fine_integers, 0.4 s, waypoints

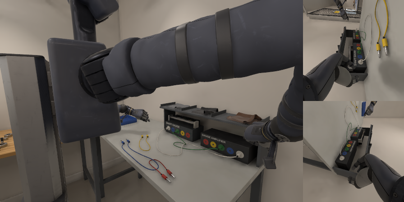R 602 -319 170, 79 0 -62, 0 100 0, 12, tips 14 28 124, 15 66 125, 7 43 74, -10 40 66, -22 39 60. L 517 435 100, 78 -6 -62, -15 95 -28, 12, tips 15 -28 125, 15 -66 125, 6 -44 74, -10 -41 66, -21 -39 60. Base. Camera -24 -542 432, 51 85 -15, 85 -52 -2
60178,-31864,16988,54,22338,-10,1177,1437,2784,12398,1542,6616,12509,669,4306,7392,-1022,4046,6577,-2162,3884,5980,51730,43491,10005,-3247,22242,-2375,1218,1477,-2769,12455,1509,-6595,12540,616,-4378,7412,-1002,-4061,6563,-2132,-3931,5968,0,0,0

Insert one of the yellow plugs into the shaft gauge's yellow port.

60178,-31876,16977,56,22339,-13,1231,1448,2771,12400,1536,6593,12503,660,4366,7408,-1029,4060,6516,-2138,3880,5982,48843,38864,9359,-7290,21274,1190,1227,1490,-2777,12456,1479,-6620,12531,603,-4410,7389,-1005,-4058,6517,-2107,-3943,5971,-1,0,0
